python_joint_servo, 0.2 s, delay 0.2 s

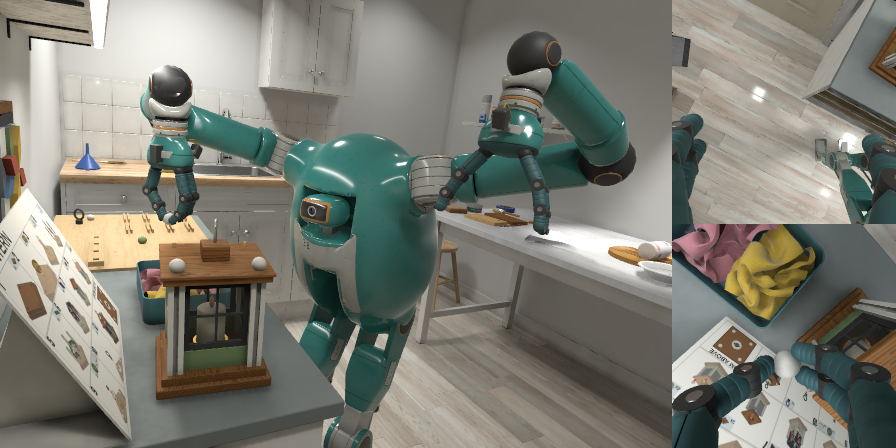R joints 111 48 -68 86 -77 101 136, 500 -89 238, -1 -1 -100, -32 95 0, 14, tips 0 -15 145, 12 14 146, -12 16 146. L joints 116 124 -68 117 -67 99 -67, 325 453 338, 30 0 -96, 0 -100 0, 126, tips 0 75 145, 12 -74 147, -12 -74 147. Torso joints 456. Base. Camera 979 669 451, -78 -58 -23, -62 78 10
right.servo_j([1.943, 0.840, -1.190, 1.501, -1.343, 1.770, 2.366])
right.gripper.move(0.014)
right.move_thumb(0.000, -0.015, 0.145)
right.move_index(0.012, 0.014, 0.146)
right.move_middle(-0.012, 0.016, 0.146)
left.servo_j([2.032, 2.170, -1.190, 2.038, -1.165, 1.735, -1.167])
left.gripper.move(0.126)
left.move_thumb(0.000, 0.075, 0.145)
left.move_index(0.012, -0.074, 0.147)
left.move_middle(-0.012, -0.074, 0.147)
torso.move(0.456)
base.move(0.000, 0.000, 0.000)

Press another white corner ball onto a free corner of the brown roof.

right.servo_j([2.025, 0.579, -1.218, 1.139, -1.393, 1.777, 2.193])
right.gripper.move(0.000)
right.move_thumb(0.000, -0.006, 0.142)
right.move_index(0.012, 0.008, 0.144)
right.move_middle(-0.012, 0.007, 0.143)
left.servo_j([2.034, 2.170, -1.188, 2.038, -1.163, 1.736, -1.166])
